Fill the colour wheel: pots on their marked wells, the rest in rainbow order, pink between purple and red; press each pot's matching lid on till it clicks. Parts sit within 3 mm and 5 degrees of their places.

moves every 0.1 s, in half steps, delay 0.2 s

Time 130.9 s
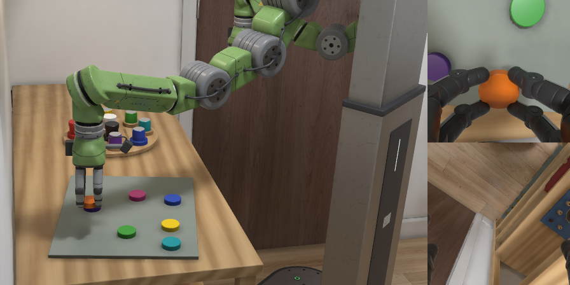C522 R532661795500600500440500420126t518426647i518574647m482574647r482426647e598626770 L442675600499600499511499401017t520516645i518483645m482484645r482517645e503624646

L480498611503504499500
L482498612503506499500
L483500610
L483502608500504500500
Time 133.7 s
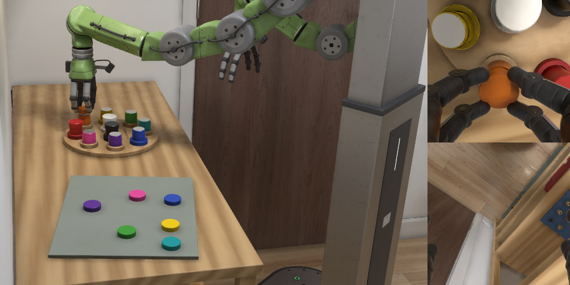C522 R532661795500600500440500420126t518426647i518574647m482574647r482426647e598626770 L415677742500600500493500400016t520515645i518483645m482484645r482517645e487619713

Li502529485m502529485r502470485
Li502529485m502529485r502470485
Li503529485m503529485r502470485
L503498499500502500500i503529485m503529485r503470485
Lt497482492i503529485m503529485r503470485
Li503529485m503529485r503470485
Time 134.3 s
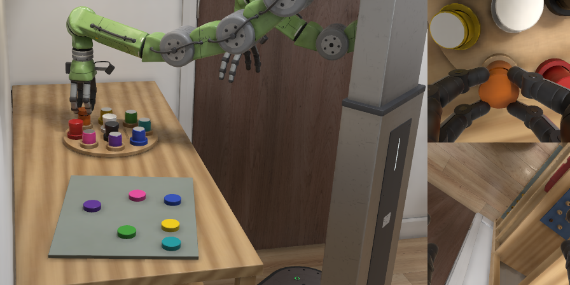C522 R532661795500600500440500420126t518426647i518574647m482574647r482426647e598626770 L415678742500600500493500400016t520515645i518483645m482484645r482517645e487620713

L504502501i503529485m503529485r503470485
L504512501i503529485m503529485r503470484
L504520499i503529485m503529485r503470484
L503522499i503529485m503529485r503470484
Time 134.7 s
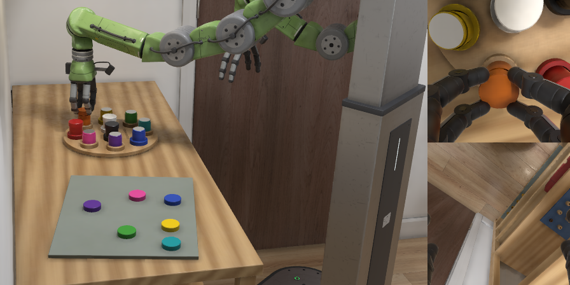C522 R532661795500600500440500420126t518426647i518574647m482574647r482426647e598626770 L415678742500600500492500400016t519515645i518483645m482484645r482517645e487620713

L503518497i503529485m503529485r503470484
L505518497i503529485m503529485r503470484
Li503529485m503529485r503470485
Li503529485m503529485r503470484
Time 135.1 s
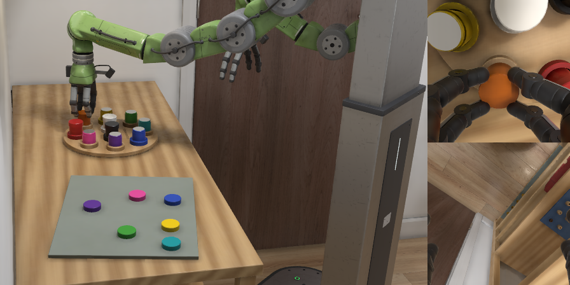C522 R532661795499600500440500420126t518426647i518574647m482574647r482426647e598626770 L415680742499600501492501400016t519515645i518483645m482484645r482517645e487620713

Li503529485m503529485r503470484
L505512497t499491497i502516494m502516494r502484494
L505504497t500499500i500501500m500501500r500499500
L505500497t500501500i500499500m500499500r500501500
L504498499t500501500i500498500m500499500r500501500
